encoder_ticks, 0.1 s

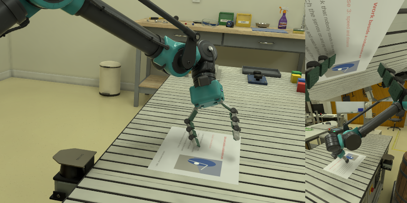R joints -48 53 117 -37 104 -34, 821 415 831, 28 -57 -77, 91 -9 40, 102. Camera 831 -474 1201, -19 94 -30, 97 22 6
1502,2648,3380,1623,3228,1660,102

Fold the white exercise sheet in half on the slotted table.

1493,2640,3390,1608,3223,1675,87
